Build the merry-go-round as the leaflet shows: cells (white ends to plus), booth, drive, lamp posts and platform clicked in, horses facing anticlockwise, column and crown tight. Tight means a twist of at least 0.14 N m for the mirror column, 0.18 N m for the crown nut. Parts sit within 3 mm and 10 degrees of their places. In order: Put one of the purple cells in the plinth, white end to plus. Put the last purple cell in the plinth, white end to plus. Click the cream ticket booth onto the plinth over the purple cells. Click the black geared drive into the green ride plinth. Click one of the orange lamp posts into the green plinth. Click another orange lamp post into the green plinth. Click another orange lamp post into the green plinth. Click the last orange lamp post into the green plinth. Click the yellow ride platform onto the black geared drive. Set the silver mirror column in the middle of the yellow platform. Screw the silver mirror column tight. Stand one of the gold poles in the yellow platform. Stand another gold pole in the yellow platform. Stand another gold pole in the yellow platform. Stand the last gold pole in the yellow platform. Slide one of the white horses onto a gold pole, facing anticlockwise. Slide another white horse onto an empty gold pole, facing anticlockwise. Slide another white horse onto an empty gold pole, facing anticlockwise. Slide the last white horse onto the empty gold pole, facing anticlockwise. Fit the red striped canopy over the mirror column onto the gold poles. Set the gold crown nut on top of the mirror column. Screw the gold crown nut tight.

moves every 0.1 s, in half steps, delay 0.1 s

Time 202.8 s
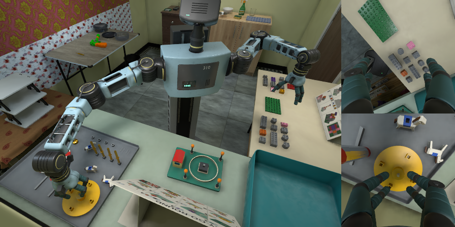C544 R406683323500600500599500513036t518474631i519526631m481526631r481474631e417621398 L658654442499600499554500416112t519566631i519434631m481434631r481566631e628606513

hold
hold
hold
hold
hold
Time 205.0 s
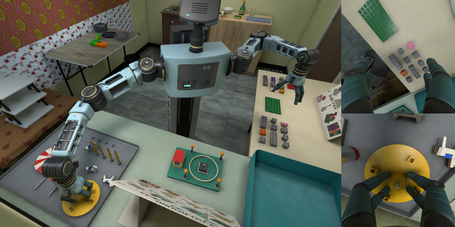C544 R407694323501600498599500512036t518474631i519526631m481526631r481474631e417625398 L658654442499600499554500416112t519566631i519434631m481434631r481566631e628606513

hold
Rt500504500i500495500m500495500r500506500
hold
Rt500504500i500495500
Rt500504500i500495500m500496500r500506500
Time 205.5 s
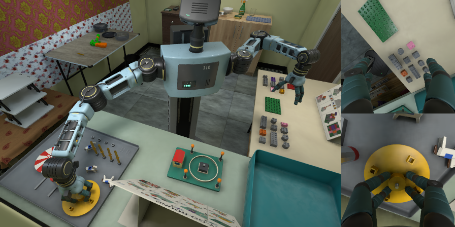C544 R407694323500600498599500512029t518478631i519523631m481522631r481478631e417625398 L658654442499600499554500416112t519566631i519434631m481434631r481566631e628606513

Rt500504500i500495500m500496500r500506500
Rt500504500i500495500m500496500r500506500
Rt500504500i500495500m500496500r500506500
Rt500504500i500495500m500496500r500506500
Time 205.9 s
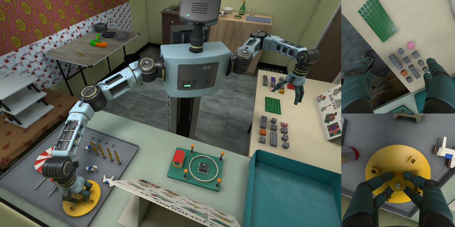C544 R407694323500600498599500512020t518482631i519518631m481518631r481484632e417625398 L658654442499600499554500416112t519566631i519434631m481434631r481566631e628606513

Rt500499500i500500499m500496500r500501499
Rt501500500i500498499m500499500r500502499
Rt500506498i500489496m500492497r500511496
Rt500512496i500481493m500484493r500519492
hold
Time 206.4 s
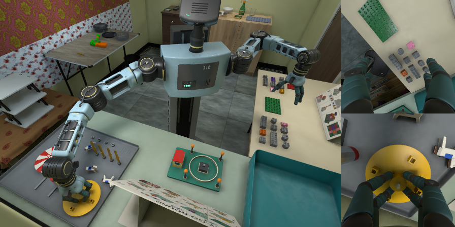C544 R407694323500600498599500512018t519483631i519517631m481516631r481485631e417625398 L658654442499600499554500416112t519566631i519434631m481434631r481566631e628606513

hold
R500492502m500487495
R500484502i500483493
R500474504
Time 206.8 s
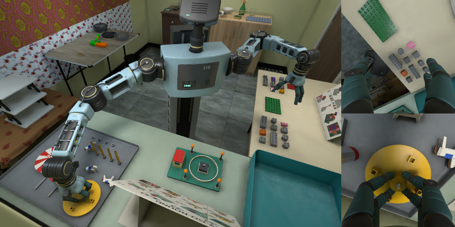C544 R407694323500600498599500512015t519485630i519516631m481513630r481488631e417625398 L658654442499600499554500416112t519566631i519434631m481434631r481566631e628606513

R498468504
R498468504
R498472504t500510496i500481492m500486494r500518492
R498480502t500511495i500478490m500483492r500520490
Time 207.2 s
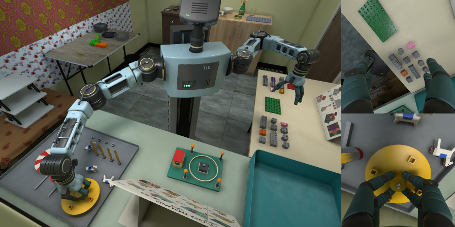C544 R407689324500600498599500512015t519485630i519516631m481513630r481488631e416623399 L658654442499600499554500416112t519566631i519434631m481434631r481566631e628606513

Rt500513495i500476489m500481491r500522489
hold
Rt499512495i500477489
hold
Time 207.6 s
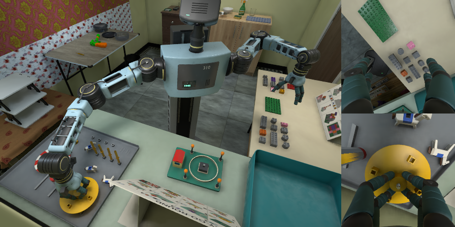C544 R406687324500600498599500512013t519486630i519515631m481513630r481488631e416623399 L658654442499600499554500416112t519566631i519434631m481434631r481566631e628606513

hold
R504474504
R509446507
R525416514
R544398525
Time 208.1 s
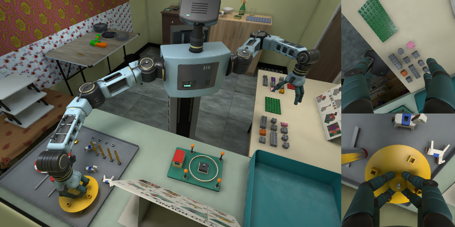C544 R407683324500600498599500512013t519486630i519515631m481513630r481488631e415622400 L658654442499600499554500416112t519566631i519434631m481434631r481566631e628606513

R567392537
R584394550
R596406559502498500500
R605420567
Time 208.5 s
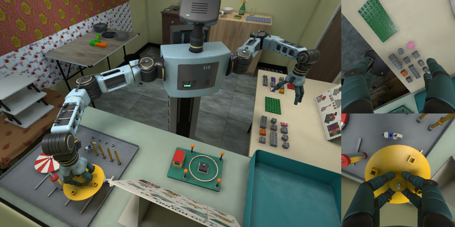C544 R418666330500600497599501512013t519486630i519515631m481513630r481489631e412617406 L658654442499600499554500416112t519566631i519434631m481434631r481566631e628606513

R611440570
R615456572
R620474574502498498500
R624486573
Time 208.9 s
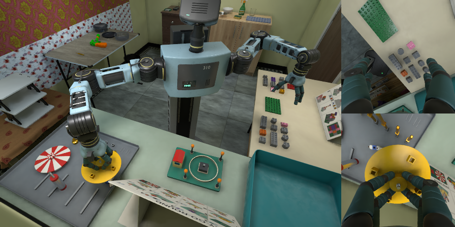C544 R435657341499600497599501513013t519486630i519515631m481512630r481489631e409614412 L658654442499600499554500416112t519566631i519434631m481434631r481566631e628606513

R627496567
R631498561504498498500
R636500554504496498500t499511496m500483492e517506457 Le500500498
R640500550
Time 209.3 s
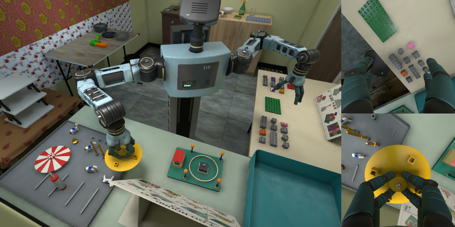C544 R455656352499600498599501514013t519486630i519515631m481512630r481489631e409614412 L658654443499600499554500416112t519566631i519434631m481434631r481566631e628606513

R640504550
R640508548502498498500
R637510540502496498500
R639510532
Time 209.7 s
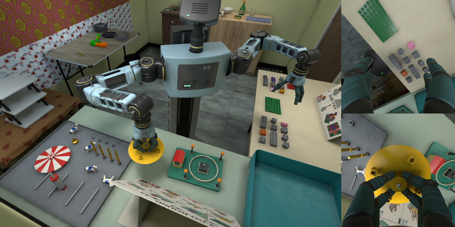C544 R477656360499600498599501515013t519486630i519515631m481512630r481489631e413616402 L659654442499600499554500416112t519566631i519434631m481434631r481566631e628606513

R638512520502496496500
R637516512i501477488m501483492r501521489
R637520502
R638526496500496498500
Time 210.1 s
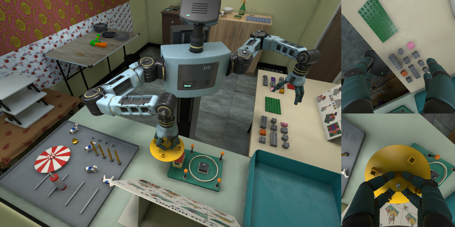C544 R499659363500600499599500517012t519486630i519515631m481512630r481489631e426620387 L659654442499600499554500416112t519566631i519434631m481434631r481566631e628606513

R638534488500496498500e617518429
R635540480500496498500
R630550473
R620558469
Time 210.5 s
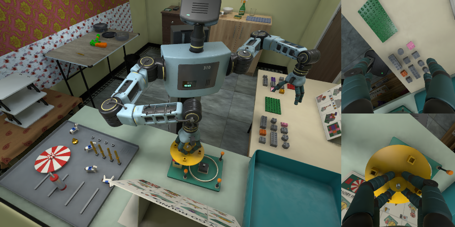C544 R521664361500600500598500519012t519486630i519515631m481512630r481489631e445623375 L659654442499600499554500416112t519566631i519434631m481434631r481566631e628606513

R600570473498498496500
R577576478
R547572487
R524562494
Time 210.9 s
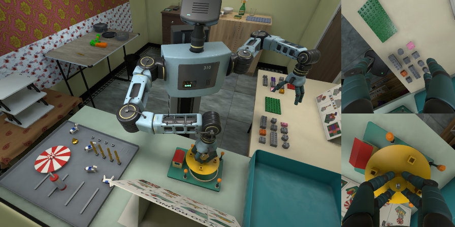C544 R537675357500600500598500520012t519486630i519514630m481512630r481489631e461627371 L659654442499600499554500416112t519566631i519434631m481434631r481566631e628606513

R508544499
R500526502
Ri501477488m501484493r501521489
hold
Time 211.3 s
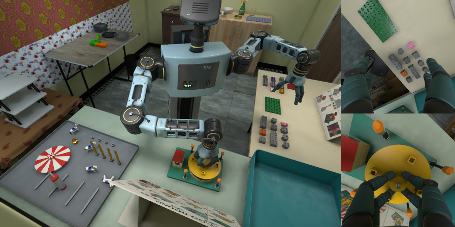C544 R539682356501600500598499520012t519486630i519514630m481512630r481489631e464631372 L659654442499600499554500416112t519566631i519434631m481434631r481566631e628606513

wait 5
R496500502
Ri501477488m501484493r501521489
Ri501477488m501484493r501521489
Ri501477488m501484493r501521489
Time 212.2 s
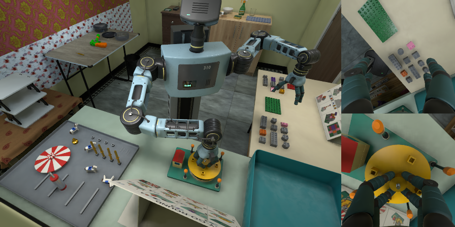C544 R539683356501600499598499520012t519486630i519514630m481512630r481489631e464631372 L659654442499600499554500416112t519566631i519434631m481434631r481566631e628606513

Ri501477488m501484493r501521489
Ri501477488m501484493r501521489
Ri501477488m501485493r501521489
R498500502500502500500i501477488m501485493r501521489
R500504502502504500500i501477488m502485493r501521489
R500510502i501477488m502485493r502521489
R502512502i502477488m502485493r502521489
R500514502500502500500i502477488m502485493r502521489
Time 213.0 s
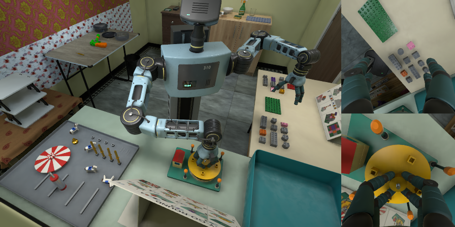C544 R539683357501600500598499518012t519486630i519514630m481512630r481489631e464632372 L659654442499600499554500416112t519566631i519434631m481434631r481566631e628606513

R498514504i502477488m502485493r502521489
R496514504i502477488m502485493r502521489
R496514504i502476488m502485493r502521489
R498514504i502476488m502485493r502521489
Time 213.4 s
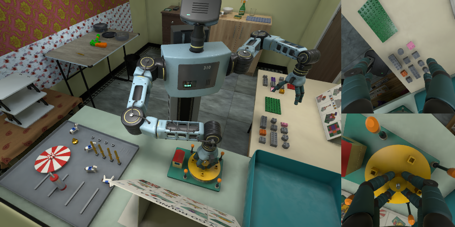C544 R539686357501600500598499517012t519486630i519514630m481512630r481489631e464633372 L659654442499600499554500416112t519566631i519434631m481434631r481566631e628606513

R498516502i502476488m502485493r502521489
R498516502i502476488m502485493r502521489
R498516502i502476488m502485494r502521489
R498518502i502476488m502485494r502521489
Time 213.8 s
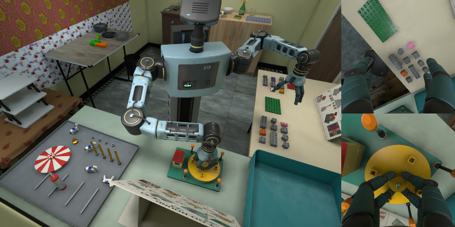C544 R539688357501600500598499517012t519486630i519514630m481512630r481489630e464634373 L659654443499600499554500416112t519566631i519434631m481434631r481566631e628606513

Ri502477488m502485494r502521489
R498500502t499511495i500479490m500483491
hold
hold
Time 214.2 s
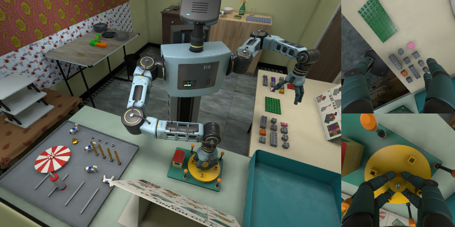C544 R539688357501600500598499517012t520486630i519514630m481512630r481489630e464634373 L659654443499600499554500416112t519566631i519434631m481434631r481566631e628606513

R498500502
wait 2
R498498504
hold
R498496502
